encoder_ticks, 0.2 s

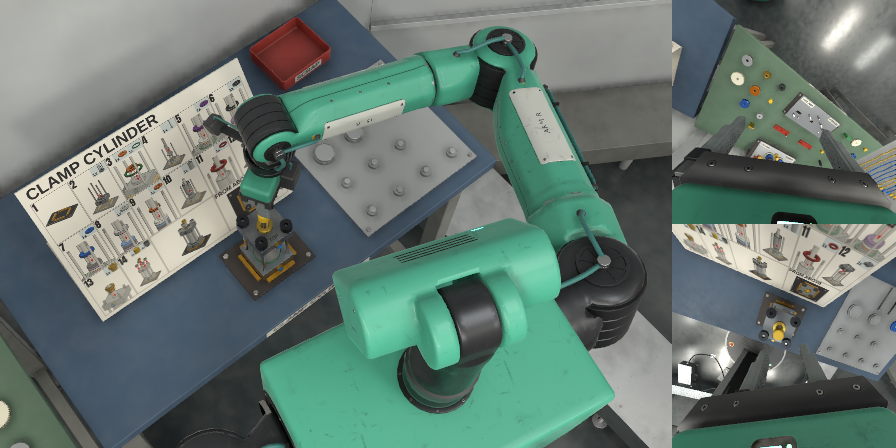R joints 77 20 -82 110 -100 98 45, 477 3 234, 0 -1 -100, 69 -73 0, 45. L joints 96 125 -80 123 88 -95 38, 253 646 346, 16 13 -98, -64 77 0, 110. Torso joints 764. Base. Camera -90 230 1436, 36 -22 -91, -46 -89 4
2929,2270,1119,3295,909,3162,2561,45,3144,3466,1134,3450,3048,967,2476,110,764,0,0,2048

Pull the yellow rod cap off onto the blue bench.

2914,2265,1119,3289,894,3157,2663,45,3144,3466,1134,3450,3048,967,2476,110,764,0,0,2048
